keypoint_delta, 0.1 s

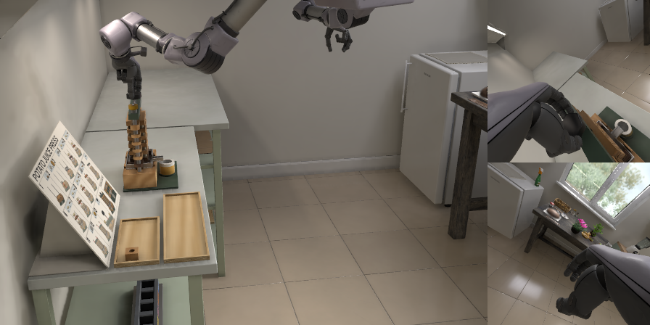R 376 427 2290, 0 100 0, 100 0 1, 39, tips 14 20 124, 23 74 125, 5 73 126, -11 40 66, -27 38 59. L -362 456 1749, -1 100 -1, -5 -1 -100, 39, tips 15 -18 124, 23 -73 125, 5 -72 125, -12 -42 58, -27 -39 53. Base. Camera 757, -1 37 93, 100 2 0

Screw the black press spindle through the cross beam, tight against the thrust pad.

R500500500496500500505500500t500500500i500500500m500500500r500500500l500500500 L499498499498501507507499497t499499500i500500500m500499500r500500500l500500500 B500500500
